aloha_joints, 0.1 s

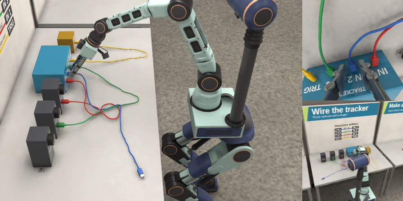R joints 8 20 -7 99 21 30 -29, 649 -111 924, 56 0 -83, 0 100 0, 33. Torso joints 191. Base. Camera 365 1360 1988, -4 -76 -65, -100 4 2
[0.133, 0.345, -0.129, 1.727, 0.362, 0.524, -0.510, 0.24, 0.191, 0.000, 0.000, 0.000]

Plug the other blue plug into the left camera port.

[0.133, 0.344, -0.128, 1.728, 0.363, 0.523, -0.511, 0.27, 0.191, 0.000, 0.000, 0.000]
